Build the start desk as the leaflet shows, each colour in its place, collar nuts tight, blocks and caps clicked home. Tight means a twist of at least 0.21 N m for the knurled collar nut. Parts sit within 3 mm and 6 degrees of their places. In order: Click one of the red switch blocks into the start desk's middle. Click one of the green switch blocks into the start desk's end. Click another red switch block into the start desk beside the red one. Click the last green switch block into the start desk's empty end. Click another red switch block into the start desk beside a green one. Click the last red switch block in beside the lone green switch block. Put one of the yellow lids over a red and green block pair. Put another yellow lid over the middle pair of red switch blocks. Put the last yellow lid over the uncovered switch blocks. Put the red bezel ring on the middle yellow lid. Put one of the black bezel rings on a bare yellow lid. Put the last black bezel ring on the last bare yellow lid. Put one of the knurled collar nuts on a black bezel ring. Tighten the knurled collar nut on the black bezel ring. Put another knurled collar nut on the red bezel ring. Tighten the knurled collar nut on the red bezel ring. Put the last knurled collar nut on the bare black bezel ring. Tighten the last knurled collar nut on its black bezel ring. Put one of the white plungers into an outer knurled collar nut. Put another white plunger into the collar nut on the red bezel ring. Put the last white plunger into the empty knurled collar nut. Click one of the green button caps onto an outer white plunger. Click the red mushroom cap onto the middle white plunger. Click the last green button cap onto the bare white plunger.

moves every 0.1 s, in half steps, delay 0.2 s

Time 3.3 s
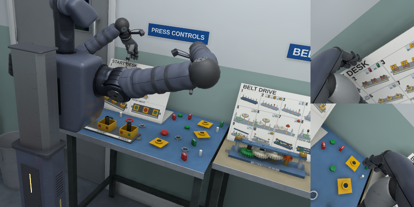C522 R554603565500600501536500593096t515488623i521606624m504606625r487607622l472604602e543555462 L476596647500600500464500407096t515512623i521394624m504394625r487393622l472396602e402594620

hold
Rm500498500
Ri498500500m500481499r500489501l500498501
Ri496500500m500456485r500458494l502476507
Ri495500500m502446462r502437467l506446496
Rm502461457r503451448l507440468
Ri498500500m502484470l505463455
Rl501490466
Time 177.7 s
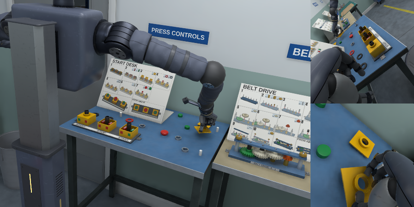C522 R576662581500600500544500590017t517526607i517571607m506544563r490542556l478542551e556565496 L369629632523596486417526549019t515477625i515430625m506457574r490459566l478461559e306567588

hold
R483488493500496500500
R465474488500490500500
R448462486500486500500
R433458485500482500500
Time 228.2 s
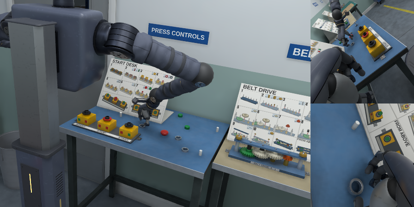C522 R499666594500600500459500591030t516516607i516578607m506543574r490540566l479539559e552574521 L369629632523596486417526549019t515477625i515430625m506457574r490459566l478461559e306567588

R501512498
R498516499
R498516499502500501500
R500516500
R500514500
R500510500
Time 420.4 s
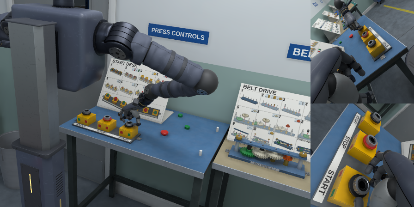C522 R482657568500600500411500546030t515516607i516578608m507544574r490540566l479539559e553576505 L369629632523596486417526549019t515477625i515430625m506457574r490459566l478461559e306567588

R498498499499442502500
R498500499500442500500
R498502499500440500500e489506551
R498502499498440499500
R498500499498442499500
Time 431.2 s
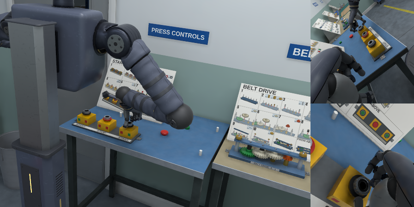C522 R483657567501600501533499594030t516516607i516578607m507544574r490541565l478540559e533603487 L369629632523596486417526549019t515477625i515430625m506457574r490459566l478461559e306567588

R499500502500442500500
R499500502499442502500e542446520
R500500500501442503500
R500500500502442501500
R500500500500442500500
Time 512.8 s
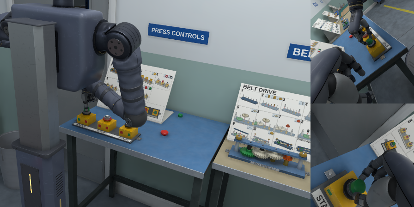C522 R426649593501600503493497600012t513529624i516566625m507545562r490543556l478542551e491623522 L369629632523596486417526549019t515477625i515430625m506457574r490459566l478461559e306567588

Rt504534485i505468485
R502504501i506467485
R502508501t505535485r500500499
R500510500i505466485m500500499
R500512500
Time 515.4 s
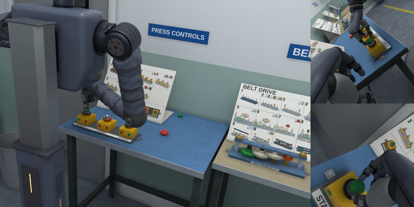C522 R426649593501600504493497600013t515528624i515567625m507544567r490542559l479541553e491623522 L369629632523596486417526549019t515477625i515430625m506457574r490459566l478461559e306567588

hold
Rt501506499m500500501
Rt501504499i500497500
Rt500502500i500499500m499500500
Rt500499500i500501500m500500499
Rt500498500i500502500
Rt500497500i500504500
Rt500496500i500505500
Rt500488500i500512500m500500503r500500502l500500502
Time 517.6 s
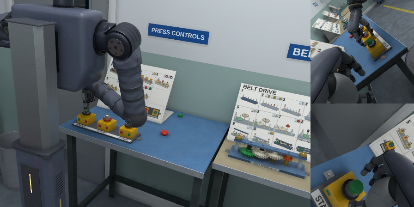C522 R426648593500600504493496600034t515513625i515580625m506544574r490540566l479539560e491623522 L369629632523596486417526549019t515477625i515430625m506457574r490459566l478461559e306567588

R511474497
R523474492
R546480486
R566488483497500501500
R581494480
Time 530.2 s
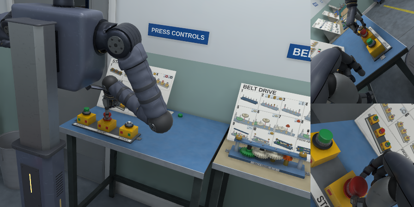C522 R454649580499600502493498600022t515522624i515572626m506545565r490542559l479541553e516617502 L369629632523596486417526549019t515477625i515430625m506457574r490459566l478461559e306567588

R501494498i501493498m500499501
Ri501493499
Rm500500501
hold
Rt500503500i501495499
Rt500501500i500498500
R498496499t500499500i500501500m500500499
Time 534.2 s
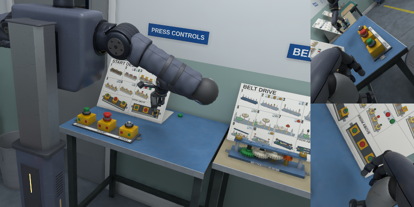C522 R514643582500600501484499599032t515515625i515579625m506544574r490540566l479540560e550578487 L369629632523596486417526549019t515477625i515430625m506457574r490459566l478461559e306567588

R585516527
R580516538
R570520551
R561522564
R552522573
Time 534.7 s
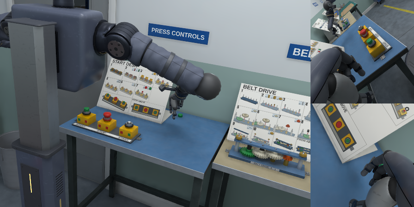C522 R537647590500600501484499599032t515515625i515579625m506544574r490540566l479540560e552575490 L369629632523596486417526549019t515477625i515430625m506457574r490459566l478461559e306567588

R545520578
R538520581
R533520583
R525520586
R516520585
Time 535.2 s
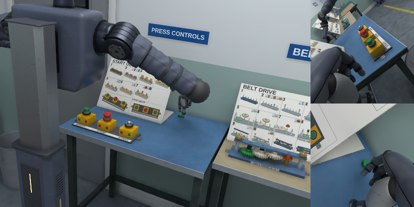C522 R550653611499600500484499599032t515515625i515579625m506544574r490540566l479540560e548586509 L369629632523596486417526549019t515477625i515430625m506457574r490459566l478461559e306567588

R506520578
R501520566
R498518546
R494516528
R496514516
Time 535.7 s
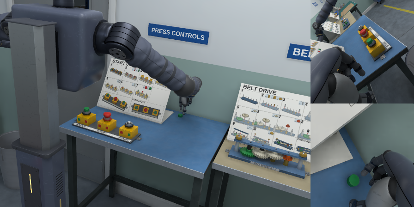C522 R553659632499600500484500599032t515515625i515579625m506544574r490540566l479540560e538590534 L369629632523596486417526549019t515477625i515430625m506457574r490459566l478461559e306567588

R497510510
R497506505
hold
hold
hold
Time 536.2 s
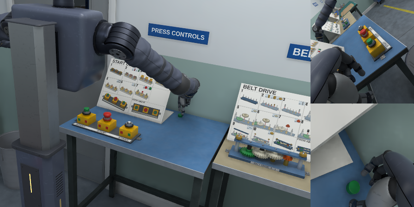C522 R552662635500600501484499599032t515515625i515579625m506544574r490540566l479540560e534591541 L369629632523596486417526549019t515477625i515430625m506457574r490459566l478461559e306567588

R502504501
R501506503
R500508504
R500512504
R498512504
R501510503
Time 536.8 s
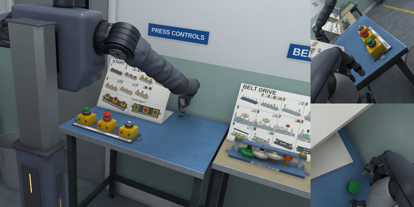C522 R552663636500600501484499599032t515515625i515579625m506544574r490540566l479540560e533591542 L369629632523596486417526549019t515477625i515430625m506457574r490459566l478461559e306567588

R502510501
R500510500
R498508499
R499506497
hold
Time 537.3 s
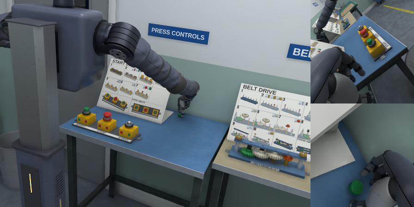C522 R552666637500600501484499599032t515515625i515579625m506544574r490540566l479540560e530592545 L369629632523596486417526549019t515477625i515430625m506457574r490459566l478461559e306567588

hold
hold
Rt500505500i500495500
hold
R501500503t500505500i500495500
Rt500505500i500496500
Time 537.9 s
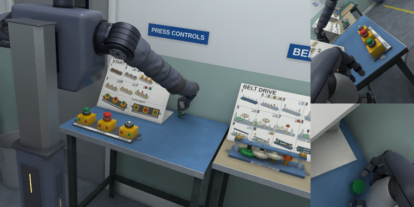C522 R552667636500600501484499599028t515517625i515577625m506544574r490540566l479540560e530592544 L369629632523596486417526549019t515477625i515430625m506457574r490459566l478461559e306567588

Rt500504500i500496500
Rt500505500i500496500
Rt500505500i500496500
Rt500505500i500496500
Rt500505500i500496500
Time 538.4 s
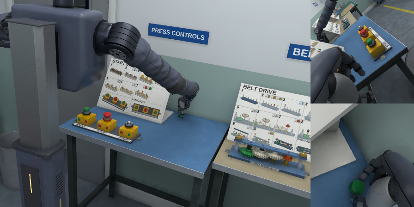C522 R552667637500600501484499599018t515524625i515570625m507544574r490540566l479540560e530592545 L369629632523596486417526549019t515477625i515430625m506457574r490459566l478461559e306567588

Rt500505500i500496500
Rt500502499i500499500
Rt501508498i501494499m500500499r500501498l500500499
Rt502514496i502487497m500500497r500500497l500500497
Rt501517495i502483495
Rm500500497r500500497l501500497
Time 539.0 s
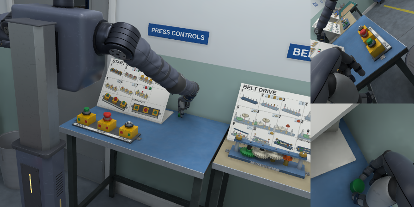C522 R552667637500600501484499599012t515528624i515568626m507544574r490540566l479540559e530592545 L369629632523596486417526549019t515477625i515430625m506457574r490459566l478461559e306567588

Rt501517495i502483495m500500497r500500497
Rm500500497r500500497l501501498
Rt502517495m500500497r500500497l500500498
hold
Rm500500497r500501497l500500498
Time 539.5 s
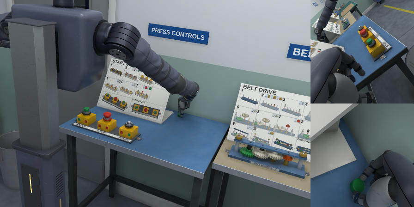C522 R552667637500600501484499599011t515530624i515566625m507544569r490540561l479540555e530592545 L369629632523596486417526549019t515477625i515430625m506457574r490459566l478461559e306567588

hold
R498496499m500500497r500501498l500501498
R498494499
R501490498
R501484498m500501499r500501499l500501499
R501480498
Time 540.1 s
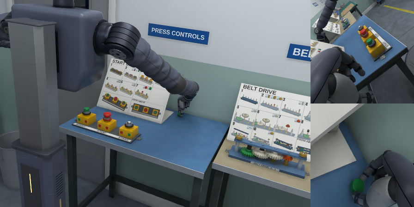C522 R552667637500600501484499599011t515530624i515566625m507544564r490541557l478541552e530592544 L369629632523596486417526549019t515477625i515430625m506457574r490459566l478461559e306567588

R498476499e515488492
R499480502r499502499
hold
R498498499499500502500
hold
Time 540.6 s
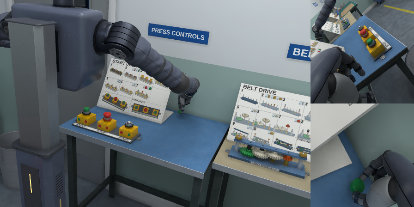C522 R552661637500600501484499599011t515530624i515566625m507545563r490542556l478542551e533590542 L369629632523596486417526549019t515477625i515430625m506457574r490459566l478461559e306567588

hold
R505490482
R506480463
R505474439503500499500
R500470423
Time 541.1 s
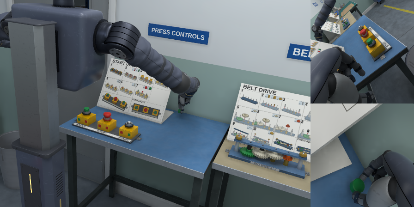C522 R552660635500600500484500599011t515530624i515566625m507545563r489543556l478542551e535590540 L369629632523596486417526549019t515477625i515430625m506457574r490459566l478461559e306567588

R494472413504500502500
R487476409504500502500
R479478407504500502500
R471478410e530458405
R462478414
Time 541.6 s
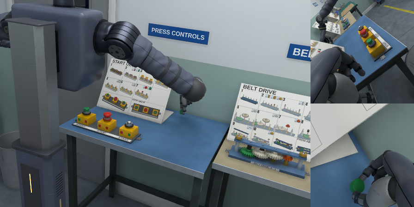C522 R552653614500600503484497599011t515530624i515566625m507545563r489543556l478542551e546587514 L369629632523596486417526549019t515477625i515430625m506457574r490459566l478461559e306567588

R455478419
R446482426
R439484431
R429486442
R422488452
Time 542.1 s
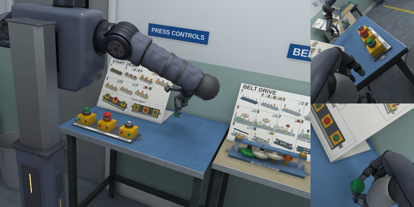C522 R540647591500600504484496599011t515530624i515566625m507545563r489543556l478542551e552575491 L369629632523596486417526549019t515477625i515430625m506457574r490459566l478461559e306567588

R416488458
R414488461
R411486462
R410486466
R409492470
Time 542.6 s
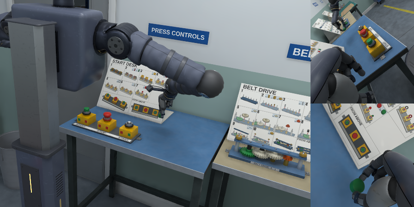C522 R519643578500600504484496599011t515530624i515566625m507545563r489543556l478542551e552570482 L369629632523596486417526549019t515477625i515430625m506457574r490459566l478461559e306567588

R410498473
R414502475
R421506478
R440508484
R462510491
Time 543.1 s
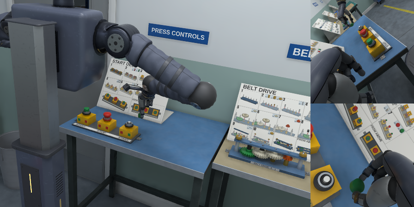C522 R494642569500600504484496599011t515530624i515566625m507545563r489543556l478542551e547582480 L369629632523596486417526549019t515477625i515430625m506457574r490459566l478461559e306567588

R476514494
R487514495
R493512496t501516495i503483494
R496508498
R498504499
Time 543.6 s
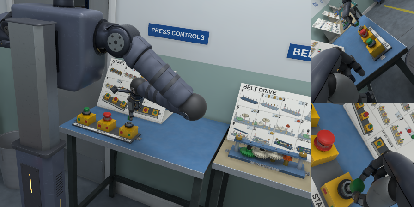C522 R484645567500600504484496599011t515530624i515566625m507545563r489543556l478542551e540591480 L369629632523596486417526549019t515477625i515430625m506457574r490459566l478461559e306567588

hold
hold
R499502502
R499504502499500502500
R501504503498500504500
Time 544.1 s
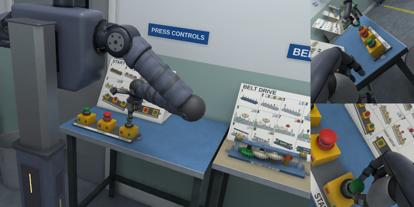C522 R483646566499600504484496599011t515529624i515565625m507545563r489543556l478542551e540592480 L369629632523596486417526549019t515477625i515430625m506457574r490459566l478461559e306567588

R501504503
R502504501499500502500
R500504500
R500502500499500502500
R500500500
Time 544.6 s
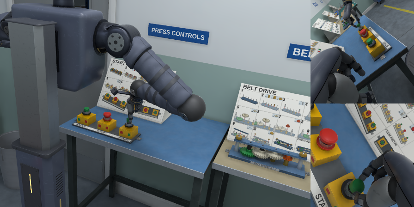C522 R483647567497600503484497599011t515529624i516565625m507545563r489543556l478542551e540592480 L369629632523596486417526549019t515477625i515430625m506457574r490459566l478461559e306567588

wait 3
R498500499
R498502499
R498504499
R500504500
R500506500
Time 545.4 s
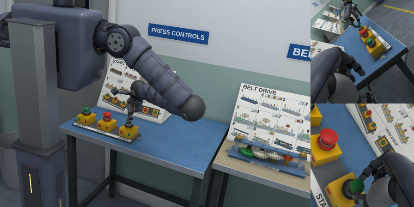C522 R483647567497600502484497599011t515529624i516565625m507545563r489543556l478542551e540592480 L369629632523596486417526549019t515477625i515430625m506457574r490459566l478461559e306567588

R499506502
R499504502
hold
Rt503518495i502485496
hold
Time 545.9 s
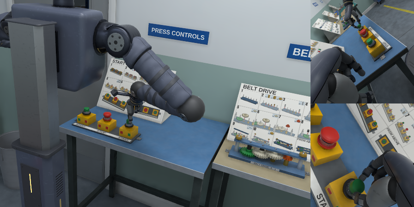C522 R483649567497600502484497599011t514529624i516565625m507545563r489543556l478542551e539593480 L369629632523596486417526549019t515477625i515430625m506457574r490459566l478461559e306567588

hold
R500502500t504527490i504476491r500500501l500500501
Rt506535485i506468485
R497504501t506536485i506467485
R497506501r500500499l501500500
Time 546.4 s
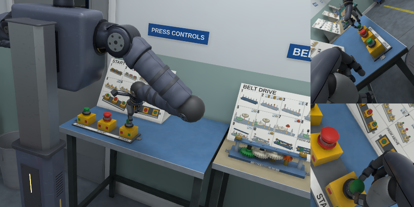C522 R483649567497600502484497599011t514529624i515565625m507545563r489543556l478542551e539593480 L369629632523596486417526549019t515477625i515430625m506457574r490459566l478461559e306567588

R498508499t505536484
R498512499t506536484
R500514500
R499514502
R497514501
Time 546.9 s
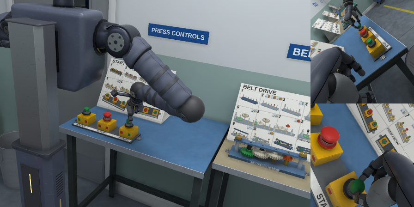C522 R483649567497600503484497599010t514529624i515565625m507545563r490543556l478542551e539593480 L369629632523596486417526549019t515477625i515430625m506457574r490459566l478461559e306567588

hold
hold
R497510501t506529489i505474490l500500499
R497506501t505522493i503481494
R496504500t503517495i499485495
R496502500t503514496i496488496
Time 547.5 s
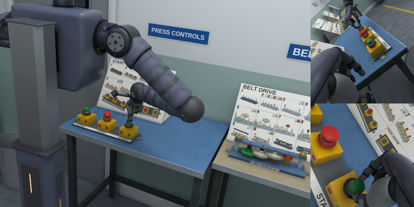C522 R483650567497600503484497599011t515529624i518565625m507545563r490543556l478542551e539593480 L369629632523596486417526549019t515477625i515430625m506457574r490459566l478461559e306567588

R497502501t504511497i500491497
Rt505510498i501493498
Rt505509499i500494499l500500501
Rt504508499i500495499m500500501r500500501l501500501
hold
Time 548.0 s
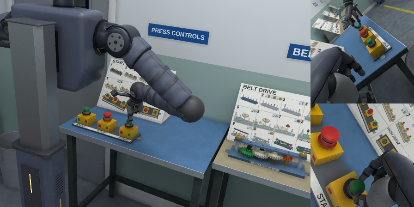C522 R483649567497600502484497599012t514528624i515566625m507545563r490543556l478542550e539593480 L369629632523596486417526549019t515477625i515430625m506457574r490459566l478461559e306567588

Rt504507498i501496499m500500502r500499502l501499502
R500502500m500500502
R500498500t503507499m500500502r500499502
R497496501t503506499i500496499m500499502l500499501
R499494502r500500501
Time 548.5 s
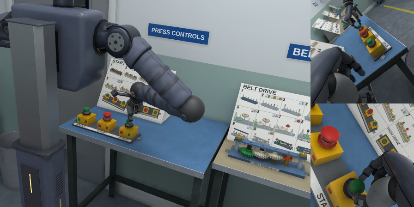C522 R483649567497600502484497599013t515528624i515566625m507545565r490542558l478541553e539593480 L369629632523596486417526549019t515477625i515430625m506457574r490459566l478461559e306567588

R500492500m500500502r500500501l501500501
hold
Rt502506499
Rl500500501
hold
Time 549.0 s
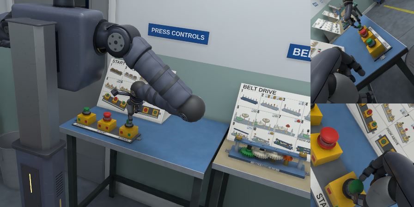C522 R483648567497600502484497599013t515528625i515566625m507544567r490542560l479541554e540592480 L370629632523596486417526549019t515477625i515430625m506457574r490459566l478461559e306567588

Rt501505499i500497499
Rt500502500i500499500
Rt500499500i500501500l500500499
Rt500498500i500502500
Rt500497500i500504500
Rt501496500i500505500
Rt500488499i500512500m500500502r500500502l501499502
Rt500485499i500514500m500499505r500498503l501498503
Ri500510500r500498503
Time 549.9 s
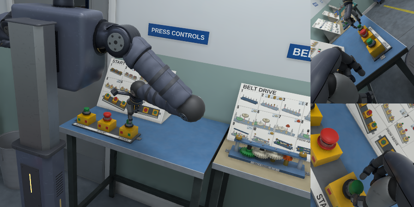C522 R483648567497600503484497599020t515523625i515572625m507544568r490541560l478540554e540592480 L369629632523596486417526549019t515477625i515430625m506457574r490459566l478461559e306567588

Rt500494500m499500504r500499503l500500502
Rl500500502
Rr500500502
Rl500500502
Rr500501501
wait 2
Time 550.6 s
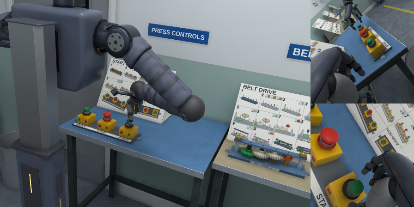C522 R483648567497600502484497599040t515509624i515584625m506544574r490540565l479539559e540592480 L369629632523596486417526549019t515477625i515430625m506457574r490459566l478461559e306567588

R500492500
R501482503
R503474504
R505470503
R517468502
R531468501
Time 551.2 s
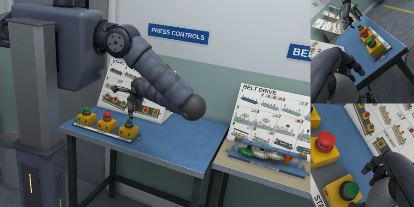C522 R483644567497600503484497599040t515509624i515584625m506544574r490541566l479539560e541591481 L369629632523596486417526549019t515477625i515430625m506457574r490459566l478461559e306567588

R554468501
R575470504
R587472503
R590472500
R592474501
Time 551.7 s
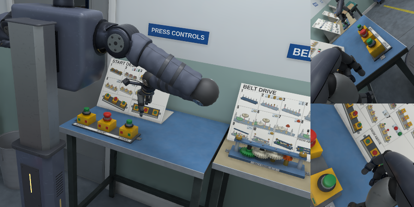C522 R497635568497600502484497599040t515509624i515584625m506544574r490541566l479539560e549577480 L369629632523596486417526549019t515477625i515430625m506457574r490459566l478461559e306567588

R592476501
R588476501
R579476501
R564480500
R546486499
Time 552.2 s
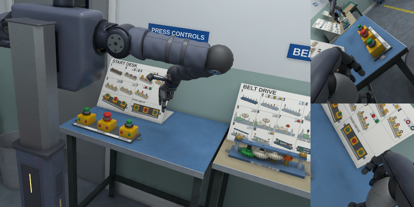C522 R522628569497600503484497599040t515509624i515584625m506544574r490541566l479539560e555548477 L369629632523596486417526549019t515477625i515430625m506457574r490459566l478461559e306567588

R523494499
hold
hold
hold
R500500500
